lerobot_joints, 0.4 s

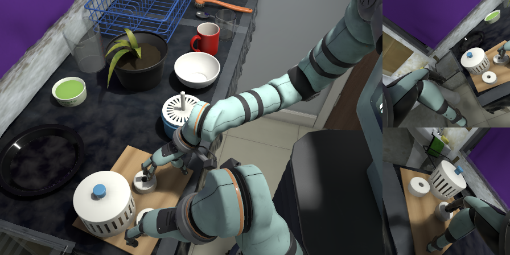R joints 11 20 -29 105 28 -80 50, 427 -137 58, 0 0 -100, 98 18 0, 80, tips 12 -7 104, 18 85 106, 4 86 105. L joints 17 -5 -22 128 37 -139 71, 395 89 242, 0 0 -100, -100 0 0, 81, tips 13 10 103, 18 -89 104, 3 -89 105. Torso joints 327. Base. Camera 341 273 768, 4 -62 -78, -100 -5 0
{"right_j1.pos": 10.6, "right_j2.pos": 19.6, "right_j3.pos": -29.1, "right_j4.pos": 104.5, "right_j5.pos": 27.5, "right_j6.pos": -79.6, "right_j7.pos": 49.9, "right_grip.pos": 99, "right_thumb_x.pos": 12.4, "right_thumb_y.pos": -6.6, "right_thumb_z.pos": 104.2, "right_index_x.pos": 18.2, "right_index_y.pos": 85.3, "right_index_z.pos": 105.5, "right_middle_x.pos": 3.9, "right_middle_y.pos": 85.9, "right_middle_z.pos": 105.5, "left_j1.pos": 17.5, "left_j2.pos": -5.4, "left_j3.pos": -21.8, "left_j4.pos": 128.2, "left_j5.pos": 37.0, "left_j6.pos": -139.4, "left_j7.pos": 71.2, "left_grip.pos": 100, "left_thumb_x.pos": 12.8, "left_thumb_y.pos": 10.3, "left_thumb_z.pos": 103.3, "left_index_x.pos": 17.8, "left_index_y.pos": -89.0, "left_index_z.pos": 104.3, "left_middle_x.pos": 3.4, "left_middle_y.pos": -89.5, "left_middle_z.pos": 105.3, "t1.pos": 327.0, "forward.pos": 0.0, "left.pos": 0.0, "turn_left.pos": 0.0}

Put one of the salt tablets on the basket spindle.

{"right_j1.pos": 13.2, "right_j2.pos": 12.4, "right_j3.pos": -26.0, "right_j4.pos": 99.7, "right_j5.pos": 19.9, "right_j6.pos": -85.0, "right_j7.pos": 59.1, "right_grip.pos": 99, "right_thumb_x.pos": 12.5, "right_thumb_y.pos": -6.5, "right_thumb_z.pos": 103.9, "right_index_x.pos": 18.1, "right_index_y.pos": 85.7, "right_index_z.pos": 104.7, "right_middle_x.pos": 3.9, "right_middle_y.pos": 86.1, "right_middle_z.pos": 105.5, "left_j1.pos": 17.5, "left_j2.pos": -5.4, "left_j3.pos": -21.8, "left_j4.pos": 128.2, "left_j5.pos": 37.0, "left_j6.pos": -139.4, "left_j7.pos": 71.2, "left_grip.pos": 100, "left_thumb_x.pos": 12.8, "left_thumb_y.pos": 10.3, "left_thumb_z.pos": 103.3, "left_index_x.pos": 17.8, "left_index_y.pos": -89.0, "left_index_z.pos": 104.3, "left_middle_x.pos": 3.4, "left_middle_y.pos": -89.5, "left_middle_z.pos": 105.3, "t1.pos": 327.0, "forward.pos": 0.0, "left.pos": 0.0, "turn_left.pos": 0.0}
